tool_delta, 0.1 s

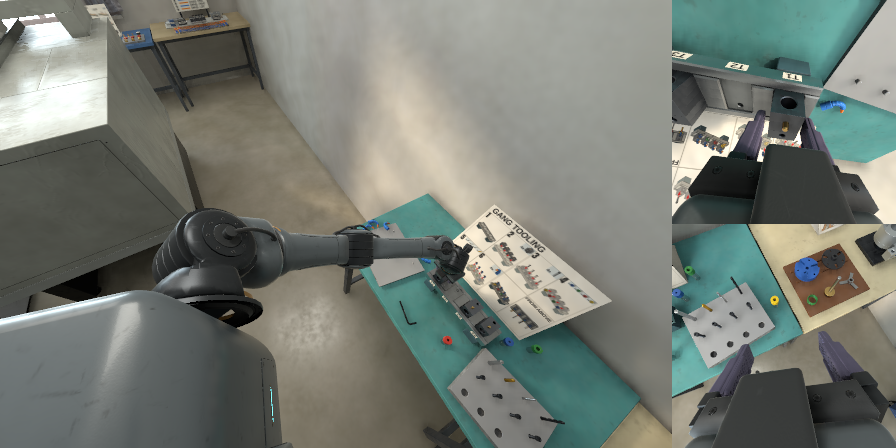R 431 696 -268, 62 79 4, 20 -11 -97, 94. L 431 838 336, 30 94 17, -48 0 88, 52. Base. Head 76 56. Camera 1800, 0 83 56, 100 0 0

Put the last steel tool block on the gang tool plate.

R500500500 L494501484500500500500 B500500500
